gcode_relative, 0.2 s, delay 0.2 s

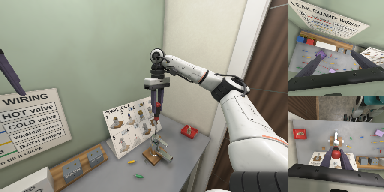R 405 -435 317, -4 1 -100, 16 99 0, 31. L 568 64 458, 31 -8 -95, 33 -93 19, 128. Base. Camera 136 -66 553, 66 -67 -33, -71 -70 0

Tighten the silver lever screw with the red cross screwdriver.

T1 G91 G1 X0.3 Y-0.1 Z-2.1 A-0.1 B-0.3 C-10.1 S0.1
